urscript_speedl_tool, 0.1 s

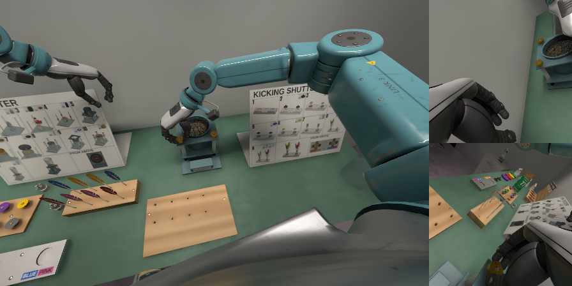R -120 381 308, 1 100 1, -97 1 -24, 18, tips 15 29 124, 21 62 125, 4 61 125. L -358 283 385, 0 100 0, -57 0 -82, 19, tips 15 -30 125, 21 -64 126, 4 -64 125. Base. Head -19 53. Camera 536, 0 80 60, 100 0 0

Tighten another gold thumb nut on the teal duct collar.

speedl(in_tool([0.000, 0.002, 0.010, 0.01, -0.01, 1.05]), a=5) # right
rq_move(248) # right
set_thumb([0.000, 0.000, 0.000]) # right
set_index([0.000, 0.000, 0.000]) # right
set_middle([0.000, 0.000, 0.000]) # right
speedl(in_tool([0.000, 0.000, 0.000, 0.00, 0.00, 0.00]), a=5) # left
rq_move(203) # left
set_thumb([0.000, 0.000, 0.000]) # left
set_index([0.000, 0.000, 0.000]) # left
set_middle([0.000, 0.000, 0.000]) # left
set_base([0.000, 0.000, 0.00])
set_head([0.00, 0.00])
